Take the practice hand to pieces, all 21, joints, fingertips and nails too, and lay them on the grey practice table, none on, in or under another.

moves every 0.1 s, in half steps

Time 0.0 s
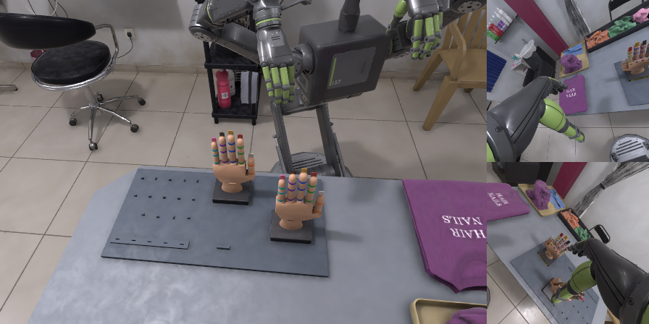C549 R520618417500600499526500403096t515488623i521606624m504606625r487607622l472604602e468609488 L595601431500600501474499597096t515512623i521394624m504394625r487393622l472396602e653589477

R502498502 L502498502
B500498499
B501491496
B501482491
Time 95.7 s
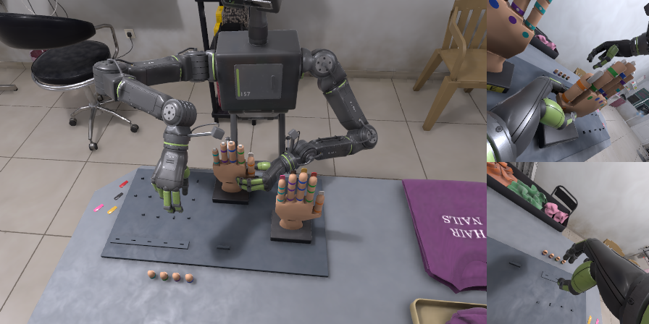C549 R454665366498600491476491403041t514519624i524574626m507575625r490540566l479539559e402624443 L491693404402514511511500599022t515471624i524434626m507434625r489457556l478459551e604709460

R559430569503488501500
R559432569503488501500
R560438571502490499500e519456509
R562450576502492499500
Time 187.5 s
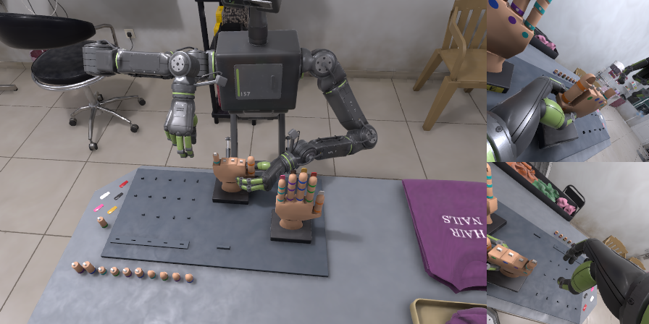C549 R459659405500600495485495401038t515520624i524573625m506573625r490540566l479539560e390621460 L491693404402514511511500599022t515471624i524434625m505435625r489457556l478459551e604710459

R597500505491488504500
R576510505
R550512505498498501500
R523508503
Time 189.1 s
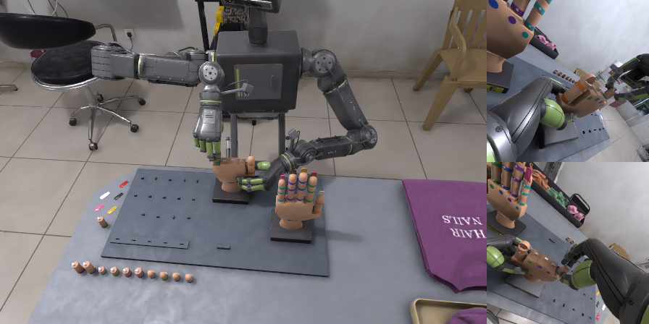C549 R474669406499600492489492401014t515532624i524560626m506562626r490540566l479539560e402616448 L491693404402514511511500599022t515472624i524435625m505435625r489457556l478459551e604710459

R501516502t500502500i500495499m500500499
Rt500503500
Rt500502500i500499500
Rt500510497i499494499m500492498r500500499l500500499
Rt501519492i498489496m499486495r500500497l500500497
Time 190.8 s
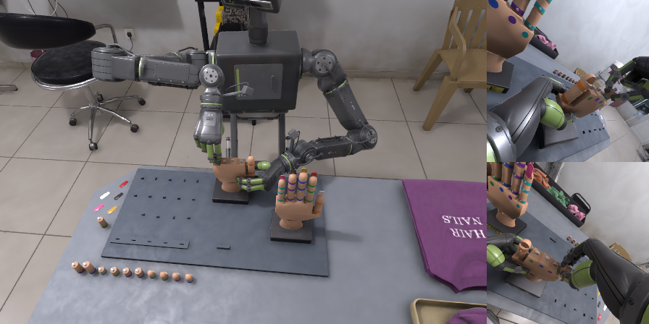C549 R474670406499600493490493401008t515535624i524555625m506561626r490541557l479541552e402617447 L491693404402514511511500599022t515472624i524435625m506435625r489457556l478459551e604710459

R501484502t502517494i498493498r499501499l500501499
R501482502t502518494i498492497m500487494r500502499
R501480502t501517494
R501480502t500515495i499493497m499488495
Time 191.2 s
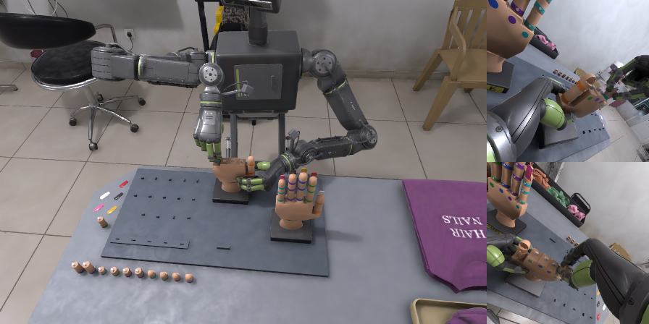C549 R474668406499600492490492401007t516535624i524555625m507561626r490543556l478542551e402616448 L491693404402514511511500599022t515472624i524435625m506435625r489457556l478459551e604710459

R501480502t500513496i499494498m499489496
R501484502t500508497i499497499m500492497
R501482502m500492497
R502488504t500508498i499498499
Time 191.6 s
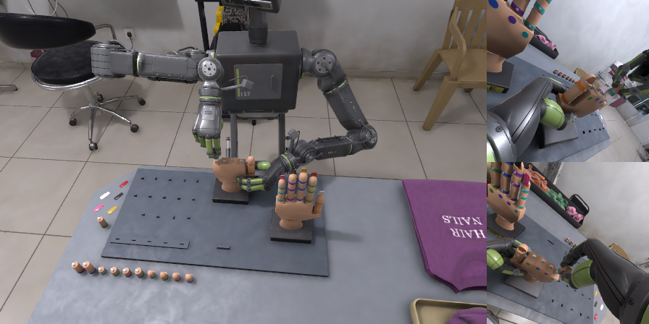C549 R474664406499600492489492401008t516534624i524554625m507560626r490543556l478542551e402615449 L491693404402514511511500599022t515472624i524435625m506435625r489457556l478459551e604710459

hold
R501498502t500510497
hold
R497498499t500509497
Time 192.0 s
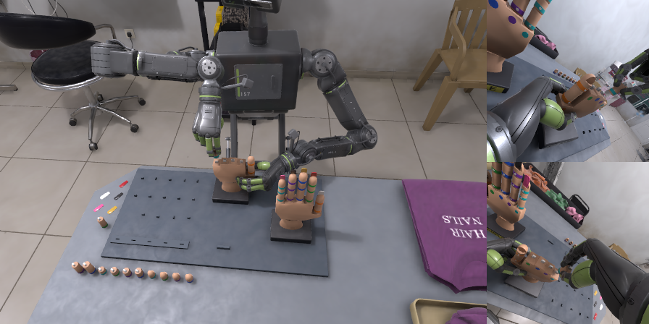C549 R474664406499600492489492401008t516534624i524555625m506560626r490543556l478542551e402615449 L491693404402514511511500599022t515472624i524435625m506435625r489457556l478459551e604710459

R482496492500504500500
R461494484502508499500
R437492472504512498500
R416492464506516498500t500510497m499491496e455524538
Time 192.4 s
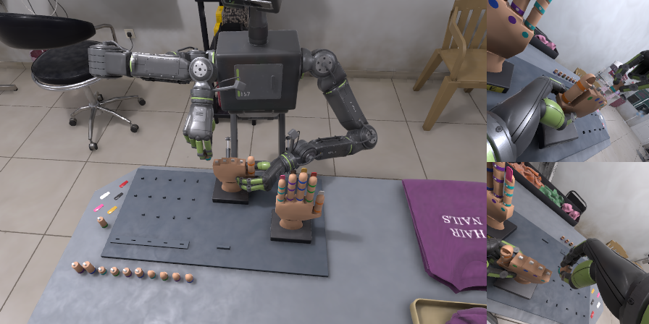C549 R466663402499600494484494401008t516534624i524555625m506560626r490543556l478542551e397618452 L491693404402514511511500599022t515472624i524435625m506435625r489457556l478459551e604710459

R403498458504518500500
R400504457503520501500i499497499
R402514456502520499500t500512496i499496498m500490495
R404522455500518500500t500514495i499495498m500489495
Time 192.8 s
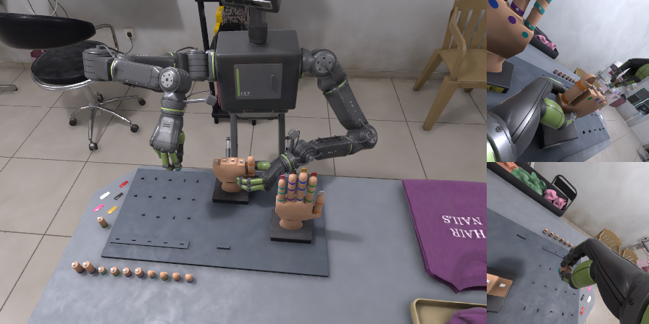C549 R444664393499600497471497404008t516534624i524554625m506560626r490543556l478542551e388625460 L491693404402514511511500599022t515472624i524435625m506435625r489457556l478459551e604709459

R404532457499518503500t500515495
R405536459499520503500t500517494i499495498m500488494
R408538460496520502500i498494498e482524520
R408540460496518502500
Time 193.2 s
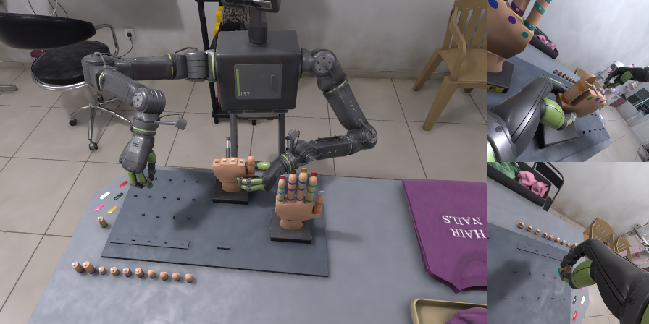C549 R423672384498600497457497410007t516535624i524554625m506560626r490543556l478542551e384632464 L491693404402514511511500599022t515472624i524435625m506435625r489457556l478459551e604709460

R410540459496518502500
R407542458496518502500
R409540458496518502500
R409540458496520502500t499516495i499495499m499488495
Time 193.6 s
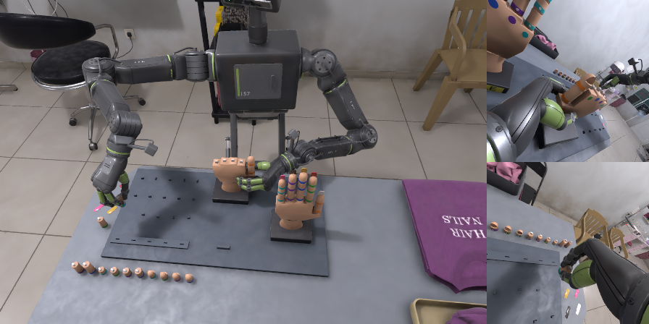C549 R403682375497600496446495416007t516535624i523554625m506560626r490543556l478542551e382637465 L491693404402514511511500599022t515472624i524435625m506435625r489457556l478459551e604709460

R410540460496518502500
R412544461496518502500
R425558464496516502500t499513495i499496498m500490495e509512479
R440572471496512502500t499511497i499498499m501491496
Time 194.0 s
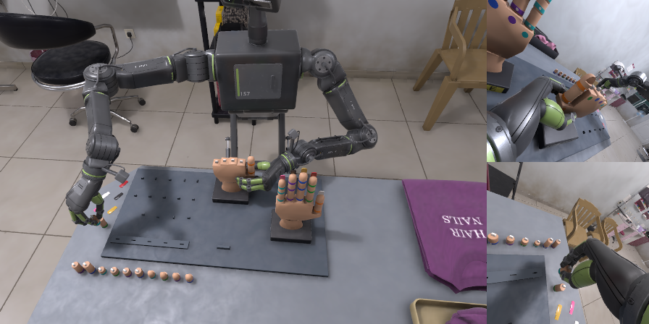C549 R383693367496600495435494424007t516535624i524554625m505560626r490543556l478542551e383640462 L491693404402514511511500599022t515472624i524435625m506435625r489457556l478459551e604709460

R467576483496508502500t499509497
R491572495i499499499m500492496
R504552498498500501500t499509497
R504534500
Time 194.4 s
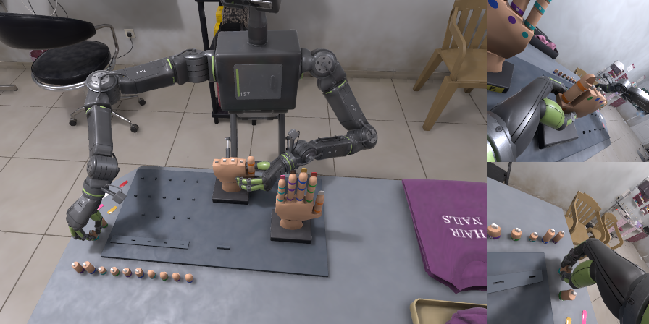C549 R378708364495600494433492427008t515534624i523555625m506560626r490543556l478542551e384645459 L491693404402514511511500599022t515472624i524435625m506435625r489457556l478459551e604709459

R504514500t499512496i500497499m500490495
Rt500515495i499495499m500488495
R503498503t500517494i499494498
Rm499487494
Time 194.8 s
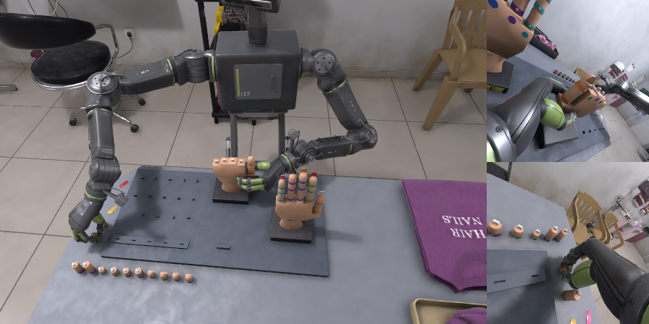C549 R379710364495600494433492427008t515534624i524554625m507560626r490543556l478542551e384645458 L491693404402514511511500599022t515472624i524435625m506435625r489457556l478459551e604709459

Rt500512496i499497499m499491496
Rt500504499i500499500m500497499
R501500502t500499500i500501500m500501500 Li497517494m500514494
Rt500496500i500503500m500503500
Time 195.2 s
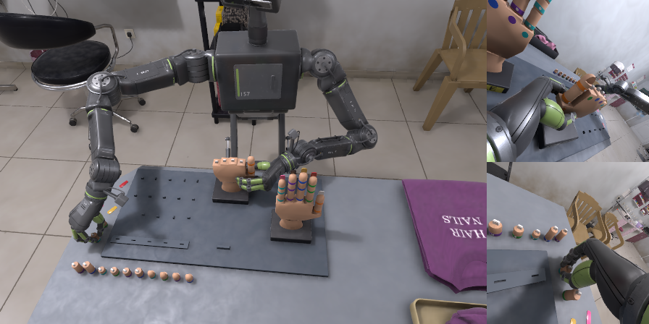C549 R379710364495600494433492427009t515534624i524555625m507561626r490543556l478542551e384645458 L491693404402514511511500599022t515472624i524435625m507435625r489457556l478459551e604709460

Rt500495500i500505500m500504500
Rt500483500i500517500m500514499r500498504l500498504
R503494501t500488500i499517500l500499503
R503482501i500513500m500508499r500498507l501498506
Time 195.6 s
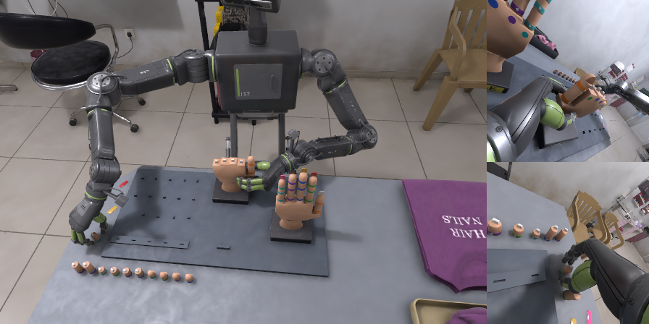C549 R379711364495600494433492427036t515521624i524569625m507574626r490542559l478541553e384645458 L491693404402514511511500599022t515472624i523435625m507435625r489457556l478459551e604709459

R503464501r500499504l500499503
R505442502i500502500r500500504l500500503
R513424505500498500500r500500502l500500502
R541422515500490500500r500500502
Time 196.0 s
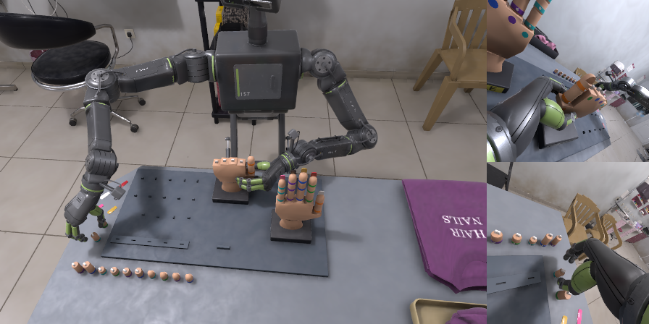C549 R380700365495600494433492426041t515519624i524575625m507575625r490541564l478540557e384643460 L491693404402514511511500599022t515472624i523435625m507435625r489457556l478459551e604709460

R569428526501484502500r500500502
R588440530501480502500l501500501e496474517
R595448532500478500500r500499501
R599452535500478500500
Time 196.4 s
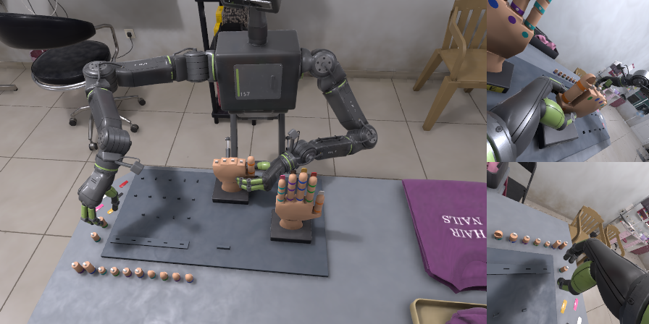C549 R397687370495600493444491418041t515519624i524575625m507575625r490541566l479540559e382638464 L491693404402514511511500599022t515472624i523435625m507435625r489457556l478459551e604710459

R599454535502480499500
R598454533502478499500
R598454533502478499500
R598452533500478500500
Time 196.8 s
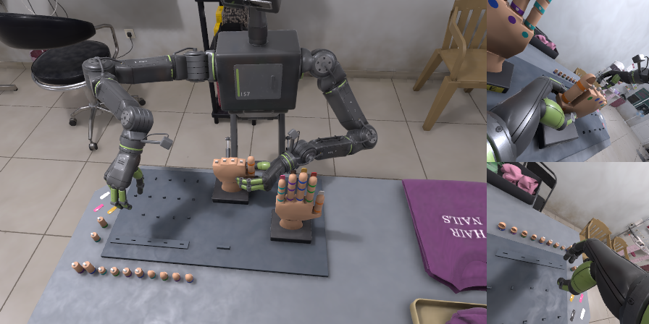C549 R418678377496600493458492410041t515519624i524575625m507575625r490540566l479540559e383634463 L491693404402514511511500599022t515472624i523435625m507435625r489457556l478459551e604710459

R598454533500478500500
R599454535502478499500e520464481
R599454535502478499500
R598456533500480500500 Lt500470488
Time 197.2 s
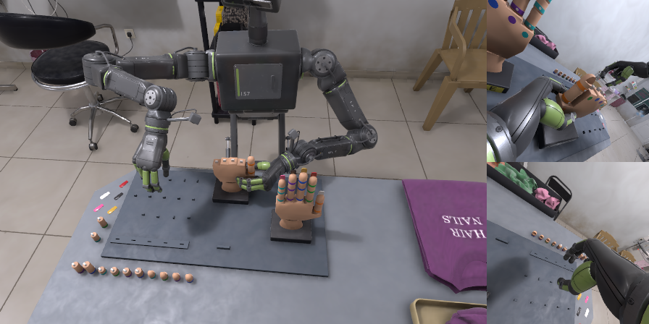C549 R439668384497600492473492404041t515519624i524575625m507575625r490540566l479540559e388627459 L491693404402514511511500599022t515472624i523435625m507435625r489457556l478459551e604709459

R598460533500480500500
R601468534502482499500
R603474535502486499500e547458463
R604486537500490500500e556456462
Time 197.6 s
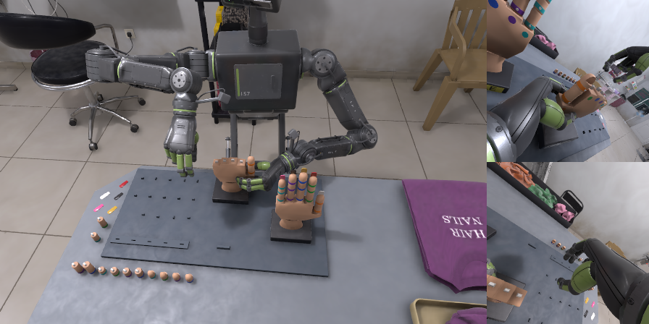C549 R460661390498600492485492401041t515519624i524575625m507575625r490540566l479540559e396620452 L491693404402514511511500599022t515472624i523435625m507435625r489457556l478459551e604709459

R604494537500492500500e563460459
R606504536e571466453
R603510535e580468452
R601514534e586472456
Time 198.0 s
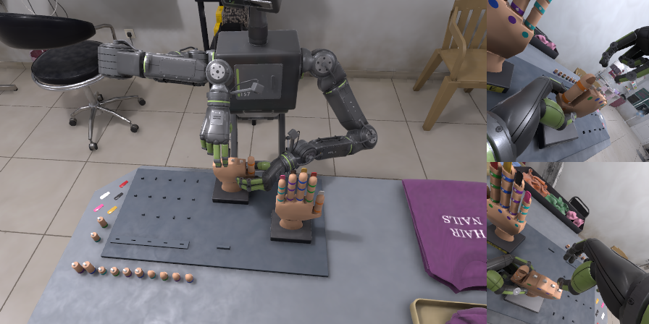C549 R483662398499600492489492401041t515519624i524575625m507575625r490540566l479540559e412612442 L491693404402514511511500599022t515472624i523435625m507435625r489457556l478459551e604710459

R591514532e584476463
R571510525
R548506517
R524502510
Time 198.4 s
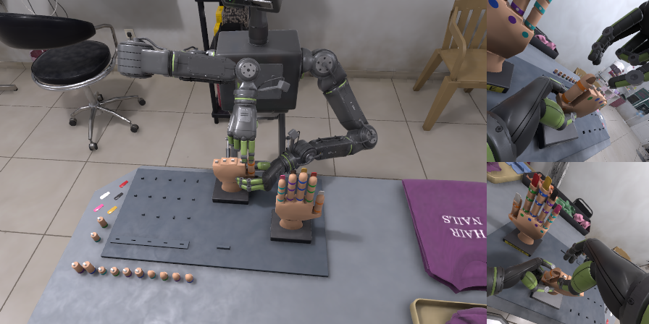C549 R499664403498600492489492401041t515519624i524575625m507575625r490540566l479540559e427608436 L491693404402514511511500599022t515472624i523435625m507435625r489457556l478459551e604710459

hold
hold
hold
R499498503
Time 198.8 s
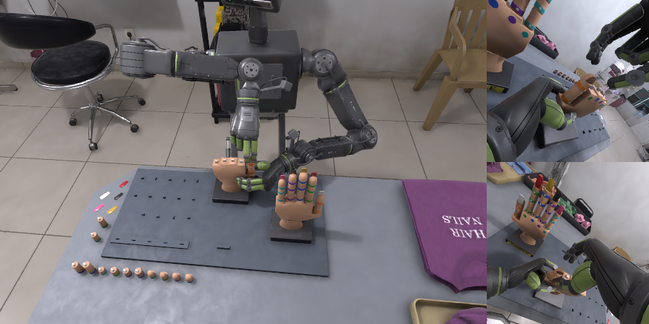C549 R499664403499600493489492401041t515519624i524575625m507575625r490540566l479540559e427608436 L491693404402514511511500599022t515472624i523435625m507435625r489457556l478459551e604710459

R499502503t500505500i500494500m500494500
R500520504t500511500i500488500m500488500
R502538504t500511500i500488500m500488500
R502540504t500510500m500490500
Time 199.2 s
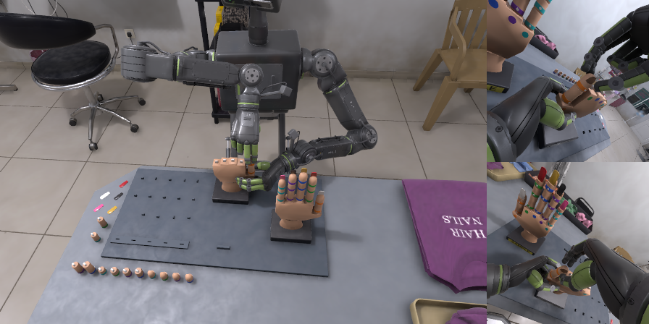C549 R500670403499600493489493401019t515529624i524563625m507564625r490540566l479540559e428609434 L491693404402514511511500599022t515472624i523435625m507435625r489457556l478459551e604710459

R502530504t500502500i500495500
R499514503t500502500m500501500
Rt500504499i500498499m499496498
R500500504t501516495i499493497m499490496r500500498l500500498
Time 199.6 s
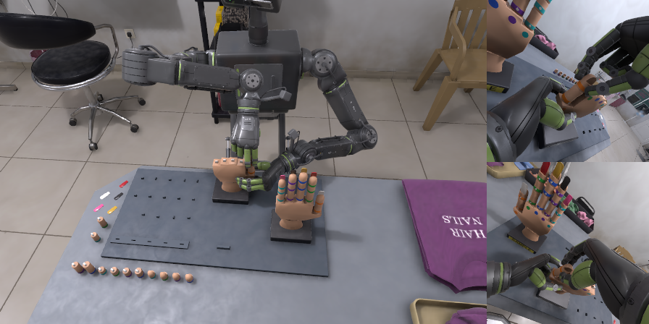C549 R500673403499600492489492401014t516532624i524560625m506562625r490540566l479540559e428611433 L491693404402514511511500599022t515472624i523435625m507435625r489457556l478459551e604710459

Rt502524490i498488495m499486494r500500497
Rt502520492i498491497m500488495r500500497l500500497
Rt502521491i498490496m500486494r500500497
Rt502523490i498489496m499485493r500500497l501501498
Rt501524489i498488495r500500497l501501498
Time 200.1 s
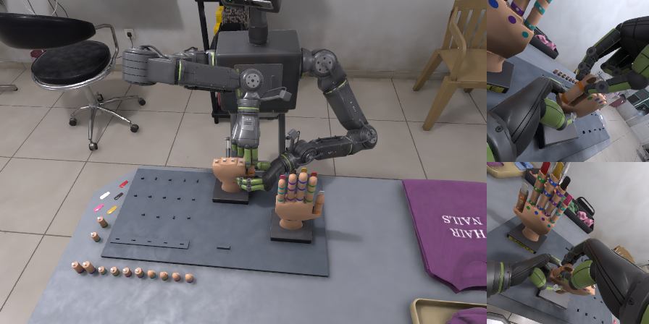C549 R500673403499600492489492401010t516535623i524558624m506562625r490540562l479540555e429611433 L491693404402514511511500599022t515472624i523435625m507435625r489457556l478459551e604710459

Rt501523490i498489496r500500497l500501498
R501500502499500498500l500500498
Rt501521491i498490496r500501497l500500498
R499498503500500500500t501520492i498491497m501486494l500501498
